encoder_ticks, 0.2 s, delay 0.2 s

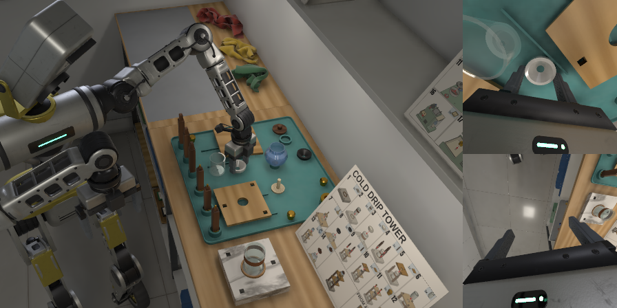R joints 105 11 -75 86 -76 109 -101, 403 4 361, 0 0 -100, 0 100 0, 110. L joints 27 108 -78 101 101 -39 -1, 198 562 26, 0 0 -100, -15 99 0, 58. Torso joints 436. Base. Camera 1059 -234 1205, -54 48 -69, 63 77 4
3245,2169,1200,3022,1187,3286,903,110,2350,3275,1161,3201,3201,1604,2032,58,436,0,0,2048

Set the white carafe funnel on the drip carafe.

3245,2171,1200,3024,1187,3286,903,110,2356,3303,1171,3225,3206,1591,2036,51,436,0,0,2048
